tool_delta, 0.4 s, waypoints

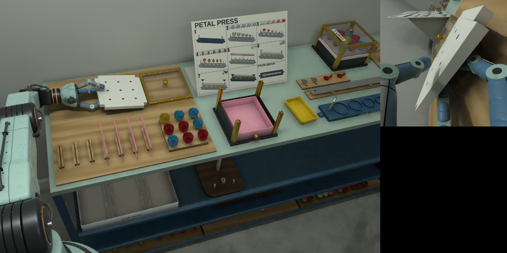R -275 976 1003, 95 10 30, -9 100 -3, 41, tips 0 -28 146, 24 14 147, -25 14 147. Base. Camera 1030, 5 75 66, 100 -7 0

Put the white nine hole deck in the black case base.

R500494499511500500499t500500500i499500500m501500500 B500500500
